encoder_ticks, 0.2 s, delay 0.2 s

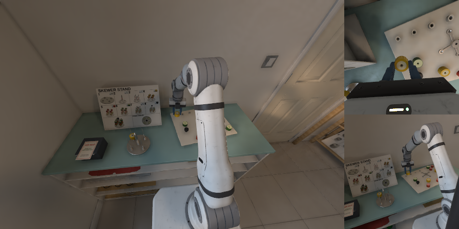R joints -5 32 97 0 52 12, 614 52 103, 0 0 -100, -11 -99 0, 36. Torso joints 455. Base. Camera 6 142 671, 72 -6 -69, -9 -100 0
1987,2408,3147,2049,2636,2181,36,455,0,0,2048

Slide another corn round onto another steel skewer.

1871,2328,3207,2050,2658,2295,1,455,0,0,2048
